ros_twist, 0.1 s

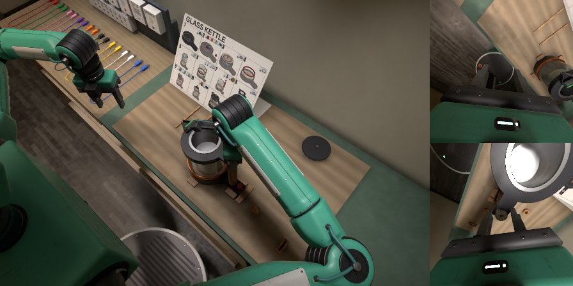R 500 -121 215, 0 -1 -100, 77 63 -1, 42. L 386 270 272, 0 -1 -100, 59 -81 1, 59. Base. Camera 217 -350 916, 35 37 -86, 65 -75 -6

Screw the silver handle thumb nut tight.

right_twist: {linear: {x: -0.001, y: -0.003, z: 0.002}, angular: {x: 0.00, y: 0.01, z: 1.13}}
right_gripper: {position: 0.042}
left_twist: {linear: {x: 0.000, y: 0.000, z: 0.000}, angular: {x: 0.00, y: 0.00, z: 0.00}}
left_gripper: {position: 0.059}
cmd_vel: {linear: {x: 0.000, y: 0.000}, angular: {z: 0.00}}
